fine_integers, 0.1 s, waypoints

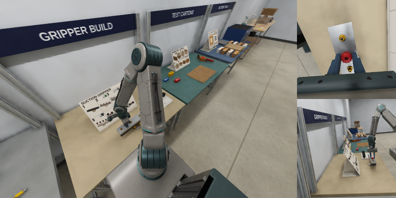R 385 -33 126, 0 0 -100, 99 -13 0, 27. Base. Camera -18 96 826, 51 -46 -73, -67 -74 0
38505,-3273,12616,-23642,-20658,32,2688,0,0,0

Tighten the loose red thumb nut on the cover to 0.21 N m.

38516,-3272,12612,-30265,-8345,12,7,0,-3,0
